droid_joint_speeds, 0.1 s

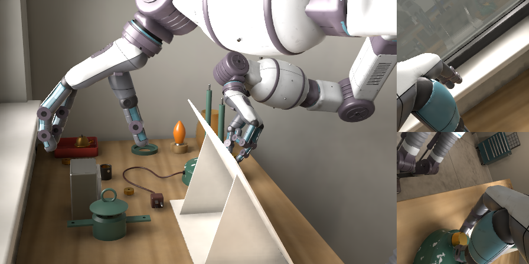R joints 8 40 5 119 86 -94 -109, 448 -287 75, 38 26 -89, -56 83 1, 9, tips 21 37 153, 23 80 155, 9 54 87. L joints 112 55 -99 102 63 -61 55, 785 271 309, 0 0 -100, -100 0 0, 119, tips 21 14 152, 30 -130 154, 6 -130 154. Torso joints 526. Base. Camera 724 1145 598, -11 -95 -30, -99 11 3

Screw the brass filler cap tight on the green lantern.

[-0.41, -0.37, 0.27, 0.46, -0.86, 0.63, 1.10, 1.00, 0.000, 0.000, 0.000, 0.000, 0.000, 0.000, 0.000, 0.000, 0.000, -0.01, -0.02, -0.01, -0.02, 0.00, 0.01, 0.00, 0.00, 0.000, 0.000, 0.000, 0.000, 0.000, 0.000, 0.000, 0.000, 0.000, 0.003, 0.000, 0.000, 0.00]
